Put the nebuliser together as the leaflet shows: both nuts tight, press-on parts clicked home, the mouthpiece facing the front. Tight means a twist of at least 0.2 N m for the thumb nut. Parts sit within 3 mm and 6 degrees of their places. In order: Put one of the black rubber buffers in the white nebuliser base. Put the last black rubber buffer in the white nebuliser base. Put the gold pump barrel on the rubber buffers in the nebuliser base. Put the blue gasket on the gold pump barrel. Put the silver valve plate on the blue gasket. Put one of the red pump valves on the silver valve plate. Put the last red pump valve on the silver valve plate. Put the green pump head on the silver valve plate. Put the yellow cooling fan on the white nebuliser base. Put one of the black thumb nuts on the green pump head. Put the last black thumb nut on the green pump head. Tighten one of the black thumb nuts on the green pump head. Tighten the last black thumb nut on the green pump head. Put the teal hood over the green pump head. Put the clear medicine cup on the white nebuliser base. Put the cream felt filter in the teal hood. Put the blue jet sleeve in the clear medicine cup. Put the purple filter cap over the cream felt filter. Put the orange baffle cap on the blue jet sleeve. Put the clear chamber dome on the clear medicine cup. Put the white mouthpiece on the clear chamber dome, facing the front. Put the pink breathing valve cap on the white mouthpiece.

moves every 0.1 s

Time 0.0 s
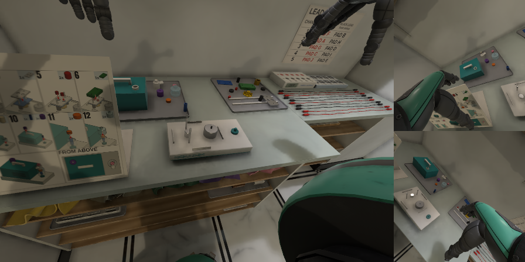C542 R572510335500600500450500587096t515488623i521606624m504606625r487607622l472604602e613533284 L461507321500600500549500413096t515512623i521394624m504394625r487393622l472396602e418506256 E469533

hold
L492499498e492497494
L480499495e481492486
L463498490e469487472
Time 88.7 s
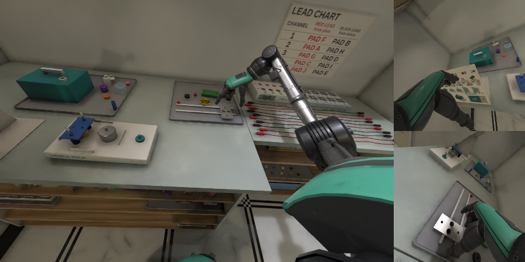C542 R542581385500600500400500498068t514491624i515604624m506543574r490541566l479539560e582552311 L373503298500600500550500413096t515512623i521394624m504394625r487393622l472396602e385507211 E469533

Rt500494499i500503499
Ri500501500
hold
hold
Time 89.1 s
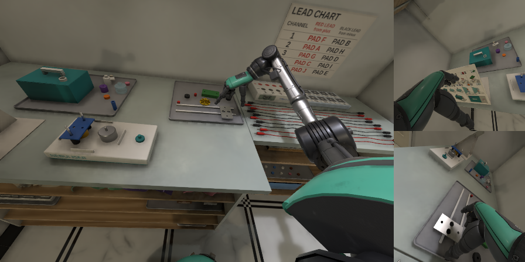C542 R542581385500600500400500498072t515488623i515605624m506543574r490541566l479539560e582552311 L373503298500600500550500413096t515512623i521394624m504394625r487393622l472396602e385507211 E469533

hold
hold
R500505500t500507502i500494502
R500510500t500513502i500488502
R500509500499500500500t500516501i500485501
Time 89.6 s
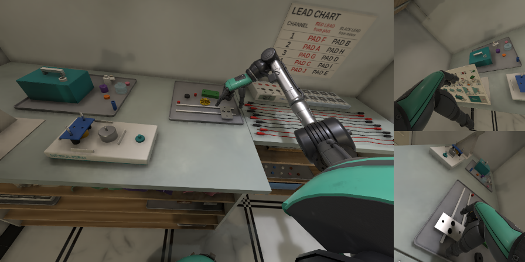C542 R542584385500600500400500498058t515497625i515596626m506543574r490541566l479539560e582553310 L373503298500600500550500413096t515512623i521394624m504394625r487393622l472396602e385507211 E469533

R500504501t500512500i500489500
hold
R500500500t500505500i500495500m500500499r500500499l500500499
Rt500503500i500499500m500500501l501500500
Rt500503500i500499500m501500500
Rt500507500i500495500m500500499r500500499l500500499
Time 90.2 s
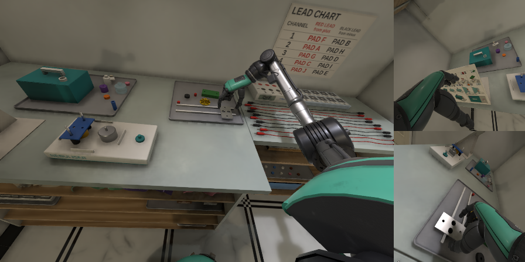C542 R542584385500600499400500498043t515508624i515587626m506543574r490541566l479539559e582553311 L373503298500600500550500413096t515512623i521394624m504394625r487393622l472396602e385507211 E469533

Rt500501500i500498500m500501500r499500500l500501500
Rt500502500i500497500m499500500
Rt511507501i501510499m500500505r500499501
Rt540527495i504529493m499510532r500497514l500499506
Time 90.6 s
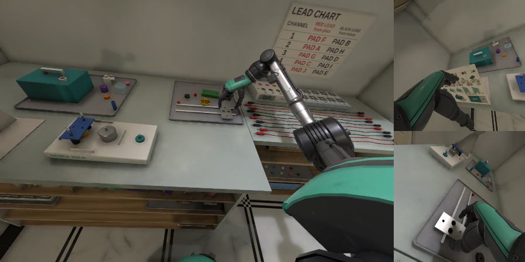C542 R542584385500600499400500498038t517512625i515585626m506543575r490540566l479540559e582553311 L373503298500600500550500413096t515512623i521394624m504394625r487393622l472396602e385507211 E469533

Rt554550480i507544484m497553551r497523547l497506528
Rt542567462i508542480m498597530r493574549l487539544
Rt503570453i508531479m500598496r493603517l479576524
Rt486548466i505515487m501561476r496578491l483576498
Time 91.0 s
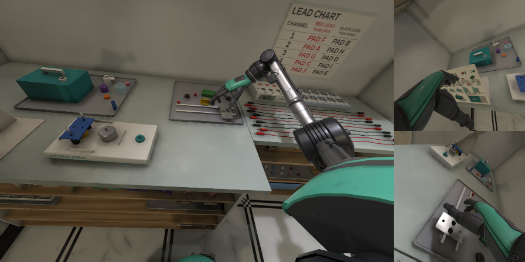C542 R542584385500600499400500498039t573580591i524635606m504631619r484605621l464574605e582553311 L373503298500600500550500413096t515512623i521394624m504394625r487393622l472396602e385507211 E469533

Rt488521485i502504496m501512492r499534483l495543486
Rt496502500i497489510m500494505r500509492l500511492
Rt497485510i491459526m499457520r500481511l500494504
Rt488472513i491429526m500414501r504429512l507459514
